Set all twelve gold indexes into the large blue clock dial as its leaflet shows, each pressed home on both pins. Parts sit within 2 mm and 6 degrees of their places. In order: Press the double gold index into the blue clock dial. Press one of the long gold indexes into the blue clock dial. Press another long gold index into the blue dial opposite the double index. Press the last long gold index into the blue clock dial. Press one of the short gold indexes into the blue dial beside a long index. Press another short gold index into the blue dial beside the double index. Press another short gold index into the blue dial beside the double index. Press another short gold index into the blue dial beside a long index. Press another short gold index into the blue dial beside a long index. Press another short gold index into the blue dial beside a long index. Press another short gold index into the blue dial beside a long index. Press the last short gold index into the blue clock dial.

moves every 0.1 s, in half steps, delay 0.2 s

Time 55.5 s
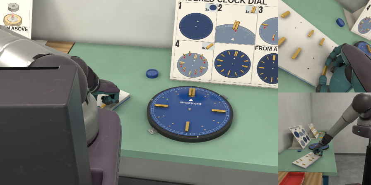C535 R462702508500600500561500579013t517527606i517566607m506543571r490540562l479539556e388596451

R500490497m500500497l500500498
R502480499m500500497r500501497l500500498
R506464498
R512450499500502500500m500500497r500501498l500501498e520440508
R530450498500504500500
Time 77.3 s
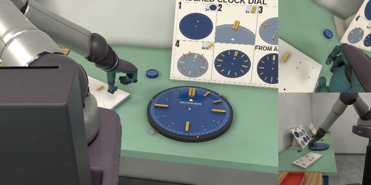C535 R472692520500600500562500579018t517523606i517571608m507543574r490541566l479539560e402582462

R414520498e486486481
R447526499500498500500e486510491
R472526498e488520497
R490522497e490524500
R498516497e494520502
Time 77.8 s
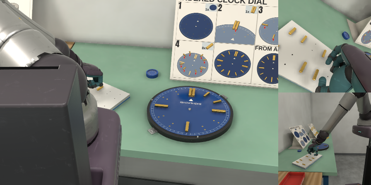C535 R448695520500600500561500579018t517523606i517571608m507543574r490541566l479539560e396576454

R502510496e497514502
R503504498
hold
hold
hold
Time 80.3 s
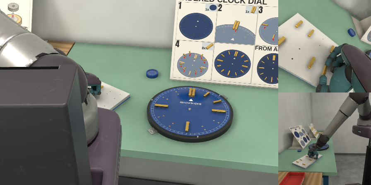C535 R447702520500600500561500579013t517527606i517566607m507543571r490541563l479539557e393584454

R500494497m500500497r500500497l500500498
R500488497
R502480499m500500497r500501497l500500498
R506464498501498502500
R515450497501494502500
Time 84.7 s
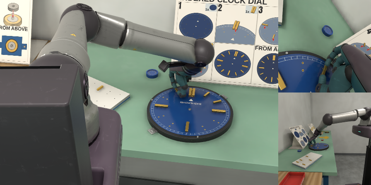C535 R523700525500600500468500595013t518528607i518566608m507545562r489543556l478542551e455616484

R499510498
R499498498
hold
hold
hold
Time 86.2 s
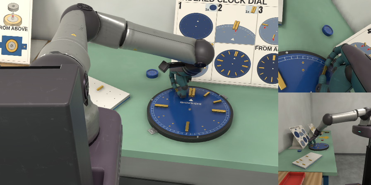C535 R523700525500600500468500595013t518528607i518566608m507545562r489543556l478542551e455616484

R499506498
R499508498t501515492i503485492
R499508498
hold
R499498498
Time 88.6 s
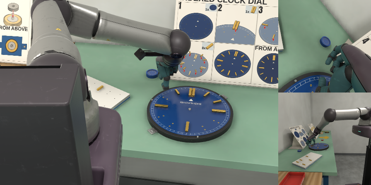C535 R507692527500600500490500600019t517523607i517570608m507543574r490541563l478540557e438608483

R334500516500572500500r500500502
R342506518499570498500
R366512516499558498500l500499501
R395514515500546497500
R422518512500534497500e521420495
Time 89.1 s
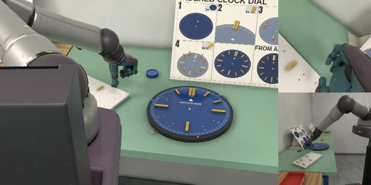C535 R472693531499600499542501591018t517523607i517570608m507543574r490541566l479540559e404594467

R445520510502524499500e534444510
R467520509
R485520503503506500500
R494516499e493518500
Re493516500
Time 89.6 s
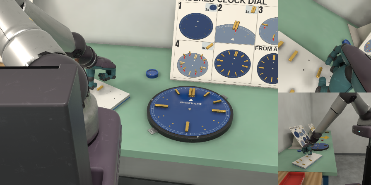C535 R458697534500600500560500580018t517523607i517570608m507543574r490541566l479539560e405581464

hold
hold
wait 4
R505498496
hold
hold
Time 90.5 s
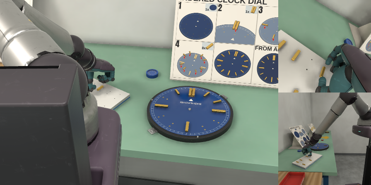C535 R457699534500600500561500579018t517523607i517570608m507543574r490541566l479539560e404583464

hold
R503506498
R503512498
R503518498
R503518498
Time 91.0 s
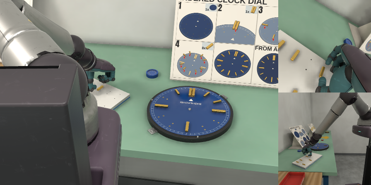C535 R458699534500600500561500579018t517523607i517570608m507543574r490541566l479539560e403584464

R503514498
R503510498t501505500i501494500
hold
hold
Rt500498500i500499500
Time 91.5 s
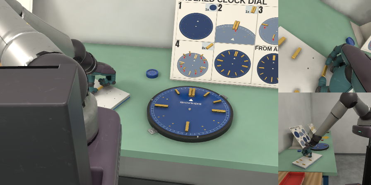C535 R458702534500600500561499579017t517524607i517569608m507543574r490541566l479539560e402588464

Rt500504498i501494498m500500499r500500499l500501498
Rt500511496i502489495m500500497r500500497l501500497
Rt501515494i503486493l501500497
Rm500500497r500500497l501501497
Rt501515494i502485493m500500497r500500497l501501497
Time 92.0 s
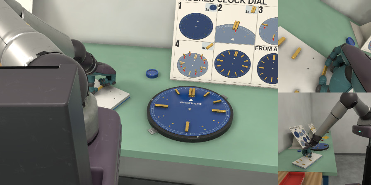C535 R458702534500600501561499579013t517527606i518566607m507543573r490541565l479539558e402588464

R500500497m500500497
R500496497m500500497r500500497l500500498
R502490496
R503482498m500500497r500501497l500500498
R505466496500498500500
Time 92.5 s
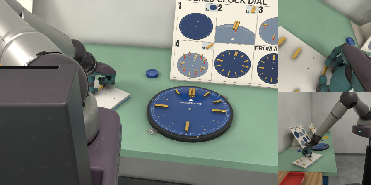C535 R458702534500600500561500579012t517527607i517566608m507543568r490540560l479540554e402588464

R511452495498494501500t502515493m500500497r500501498l500501498
R525452490498484501500
R541460485498470501500
R562474480500452500500m500501499r499501499l500501499
R578482478503436500500
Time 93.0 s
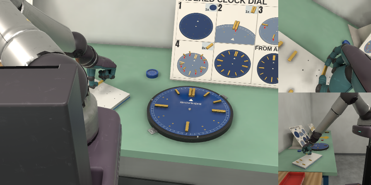C535 R459695533500600499558501581012t518527607i517566608m507543564r490541557l478541552e402582463

R594488474503424500500
R605492471503416500500
R610496468503412500500
R611498466501412502500
R611500466501412502500
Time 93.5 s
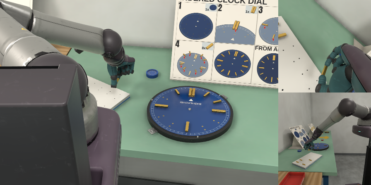C535 R476692529501600499515501599013t518527607i517566608m507544563r490542556l478542551e404600467

R610502465500412503500e655550558
R605502464500416503500e655550544
R596502465500422503500e644544529
R581502471500436503500e621534517
R564506476500450503500e593530506
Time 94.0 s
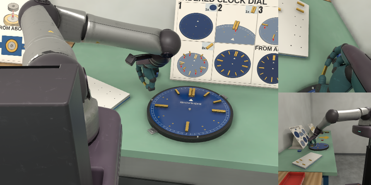C535 R499691522501600500452501588013t518527607i517566608m507544563r490542556l478542551e434612481

R542514482500468500500e563526502
R522522489500482500500
R509526496
R503528498
R503524498
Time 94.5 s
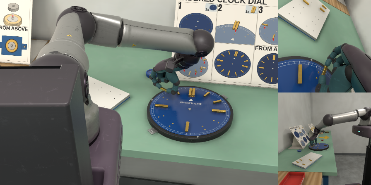C535 R512694518500600500424500565013t518527607i517566608m507544563r490542556l478542551e453618483

R502518496
R502510499
hold
Rt500515493m500501500r500501499
hold
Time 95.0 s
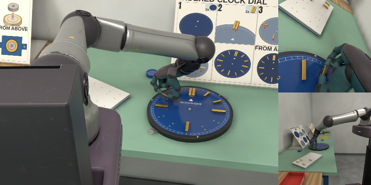C535 R512699518500600500424500565013t518527607i517566608m507544563r490542556l478542551e455620483

hold
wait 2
R499498498
R497498500
hold
hold
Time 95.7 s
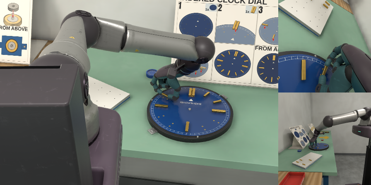C535 R512699518500600500424500565013t518527607i517566608m507545563r490543556l478542551e455620483

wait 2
R500500497500498500500
R502502496
R502506496500498500500
R500506497
R499506498
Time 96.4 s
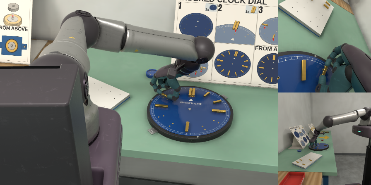C535 R512699518500600500423500564013t518527607i517566608m507545563r490543556l478542551e455620483

R499504498
R499506498
R499508498
R499498498
R500498497
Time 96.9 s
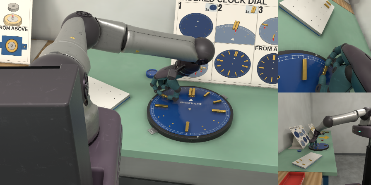C535 R512700518500600500423500564013t518527606i517566608m507545563r490543556l478542551e455621483

hold
hold
hold
hold
hold
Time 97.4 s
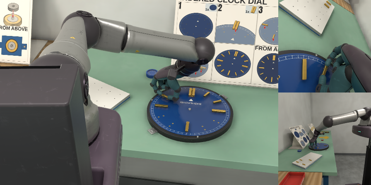C535 R512700518500600500423500564013t518527607i517566608m507545563r490543556l478542551e455621483

hold
R500498500500498500500
Rt499515493
R500498497
R500502497
R500504497
R500506497
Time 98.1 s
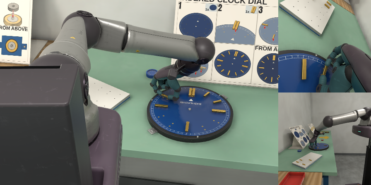C535 R512700518500600500423500563013t517527607i517566608m507545563r490543556l478542551e456621483

R500506497
R500498497
hold
hold
hold
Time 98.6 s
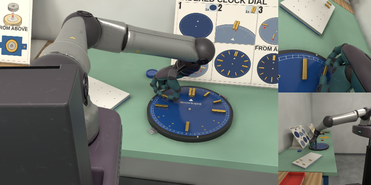C535 R512700518500600500423500563013t516527606i517566608m507545563r490543556l478542551e456621483

hold
hold
R502500499
R502500499500504500500
R502500499500508500500
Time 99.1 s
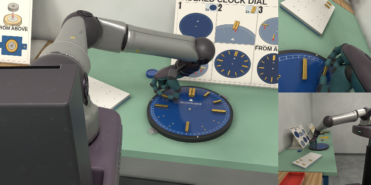C535 R512700518500600500423500563013t516527607i517566608m507545563r490543556l478542551e456620483

hold
hold
R500502500
R500504500
R500506500
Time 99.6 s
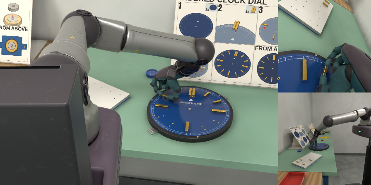C535 R512700518500600500425500566013t516527607i517566608m507545563r490543556l478542551e455620483

R499508498
R502498499
R502494499t502515493
hold
hold
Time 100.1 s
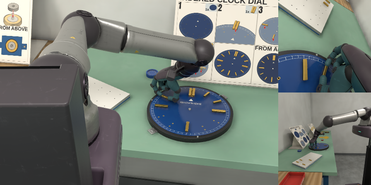C535 R512701518500600499425501566013t517527607i517566608m507545563r490543556l478542551e455620483

hold
hold
hold
R499502498
R499504498
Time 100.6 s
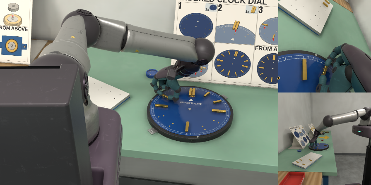C535 R512700518500600500425500566013t517527607i517566608m507545563r490543556l478542551e455620483

R499506498
R499506498
R499506498
R499506498
hold
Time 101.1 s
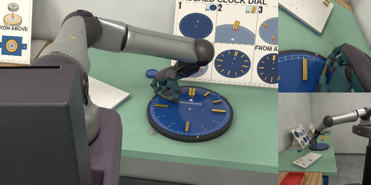C535 R512701518500600500425500566013t517527607i517566608m507545563r490543556l478542551e455620483

hold
R499504498t500511495i502489495
R499500498t500503499i501496499
R499496498t500499500i500501500
R500490497t500496501i500503500
R500482497t499494500i499506500m500500501r500500501
R500476497t500498500i500502500m500499503r500499502l500499501
R496468498500502500500t500500499i500502500m500498506r500497503l501498505
R489464498501506502500m500498507r500498505l500499504
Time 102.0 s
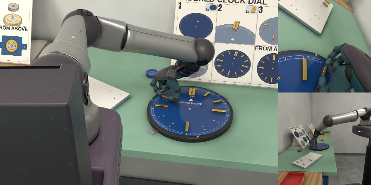C535 R512700518500600500425500566019t517523607i517569608m507545563r490543556l478542551e455619483

R471466501501516502500m500500506l501498504e456480500
R451474504500530500500m500500505l501499504
R420482509500548500500r500500502l501499504
R395490512500562500500r500500502e358458477
R371496512500574500500r500500502e332456459
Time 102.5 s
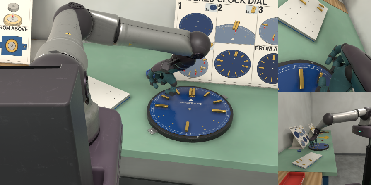C535 R508693518500600500431500572019t517523606i517571608m507543572r490540561l479539556e449615483

R359498510500580500500r500500502l500500501e319448438
R355498508500584500500r500500502e319442416
R358496509500586500500r500500502
R358496509499586498500
R359498510499586498500
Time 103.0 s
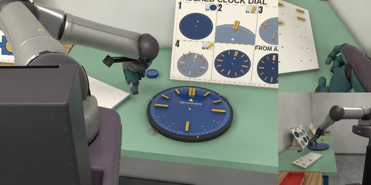C535 R478692522500600500484500599019t517523606i517571608m507543574r490540565l478539559e408602470

R364500510499584498500
R372506511499578498500
R395512512500564497500
R417516515503548498500
R446518514503530498500e563444533
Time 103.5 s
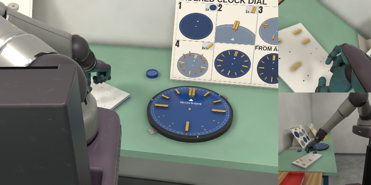C535 R452693523499600499540502591019t517523606i517571608m507543574r490540566l478539560e393584454

R469520508502516499500e539480526
R487518502e517502517
R497516500
hold
hold
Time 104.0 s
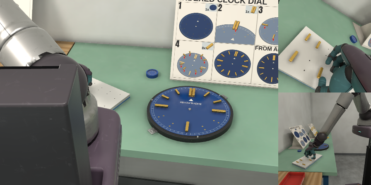C535 R439698526500600500561500580019t517523606i517571608m507543574r490540566l479539560e402573458

hold
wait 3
R503500498
hold
hold
hold
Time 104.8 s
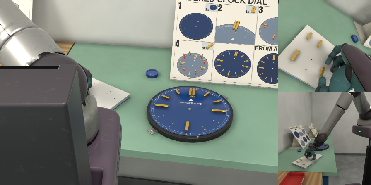C535 R440699526500600500561500580019t517523606i517571608m507543574r490540566l479539560e402574459

R502504496
R502508496
R502512496
R500514497
R502512499
R502510499t500505500i500495500
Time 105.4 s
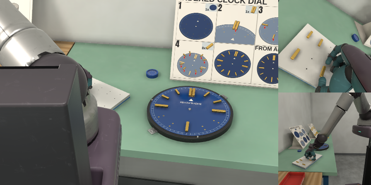C535 R440700525500600500560500580019t517523606i517571608m507543574r490540566l479539560e401576458

hold
Ri500495500
Rt500497500i501495500
Rt500500499i501498499
Rt500507497i501493497m500500498r500500498l500501498
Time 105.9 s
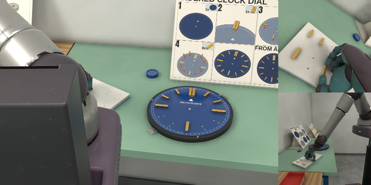C535 R440702526500600500561500580014t517527606i517567607m507543574r490540566l479539560e399578458

Rt501514495i502489495m500500497r500500497l501500497
R500498497t501514495i502488494m500500497l501501497
R500494497t502516494i503486494m500500497r500500497l501501497
R500488497m500500497r500500497
R502480496i502485493m500500497l500500498
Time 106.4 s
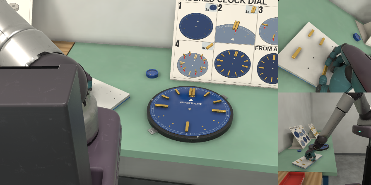C535 R439702525500600500560500580013t517527606i518566607m507543571r490540563l479540557e400578458

R505464496500502500500m500500497r500501497l500500498
R514452492500504500500
R539450482500510500500m500500497r500501497l500501498
R567458469500516500500
R599472453500524500500
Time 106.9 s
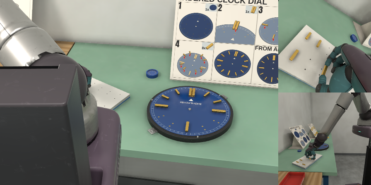C535 R440697525500600500561500579012t518527607i517566608m507543566r490541559l479540553e403572458

R626484439500530500500m500501498r500501499l500501499
R643492429500534500500
R651496425500536500500e489546515
R655498425500536500500m500501500r499501499l500500499e508550531
R657500426500538500500e529546543
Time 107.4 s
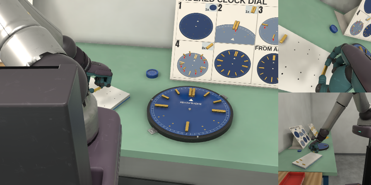C535 R461691515500600500574500567013t518527607i517566608m507544563r490542557l478542552e403570458

R653500429500536500500e544540550
R644500430500536500500e555534552
R624500440500530500500e560528548
R601504452500524500500e555526542
R568514468502516499500e537528530
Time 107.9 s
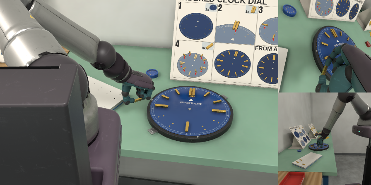C535 R494692500500600500590500544013t518527607i517566608m507545563r489543556l478542551e409580466

R539522482e520534520
R516528491499504498500e503538510
R505530496e497538507
R502526496e495536504
R500520497e497526502
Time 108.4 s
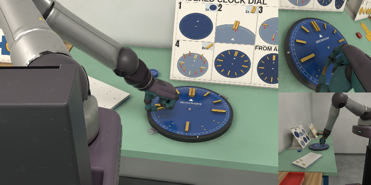C535 R508695493500600500594500533013t518527607i517566608m507545563r489543556l478542551e416586473

Re498516501
hold
hold
hold
hold
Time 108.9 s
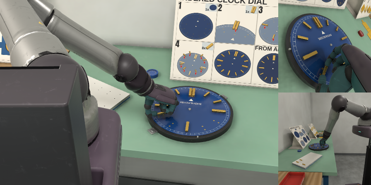C535 R508699493500600499594500533013t518527607i517566608m507545563r489543556l478542551e415592473

R502502499501498502500
R502504499
R502506499
hold
R502504499
R502506499
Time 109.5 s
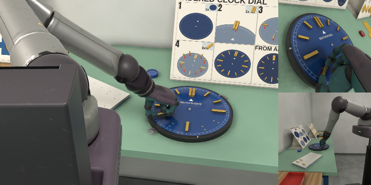C535 R508700493500600500594500534013t518527607i517566608m507545563r489543556l478542551e415593473

R502506499
R500508497
R500510497
R500510497
hold
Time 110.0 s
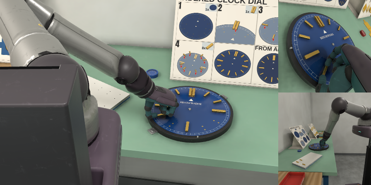C535 R508701494500600500594500534013t518528607i517566607m507545563r489543556l478542551e414595473

R502498499
hold
Rt500515493
R500500497
hold
